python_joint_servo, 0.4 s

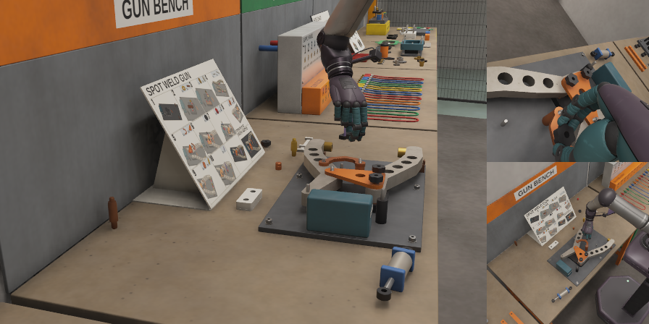R joints -20 66 -29 91 -117 -71 15, 463 80 124, 0 -1 -100, -51 86 -1, 21, tips 15 27 125, 24 63 125, 6 64 126, -10 43 56, -22 41 51. Torso joints 906. Base. Camera 293 1368 487, 31 -90 -32, -95 -32 -1
arm.servo_j([-0.345, 1.149, -0.501, 1.585, -2.039, -1.239, 0.269])
arm.gripper.move(0.021)
arm.move_thumb(0.015, 0.027, 0.125)
arm.move_index(0.024, 0.063, 0.125)
arm.move_middle(0.006, 0.064, 0.126)
arm.move_ring(-0.010, 0.043, 0.056)
arm.move_little(-0.022, 0.041, 0.051)
torso.move(0.906)
base.move(0.000, 0.000, 0.000)

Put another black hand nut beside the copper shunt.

arm.servo_j([-0.463, 1.172, -0.463, 1.570, -2.117, -1.228, 0.206])
arm.gripper.move(0.006)
arm.move_thumb(0.015, 0.041, 0.121)
arm.move_index(0.023, 0.057, 0.124)
arm.move_middle(0.006, 0.056, 0.123)
arm.move_little(-0.021, 0.041, 0.051)
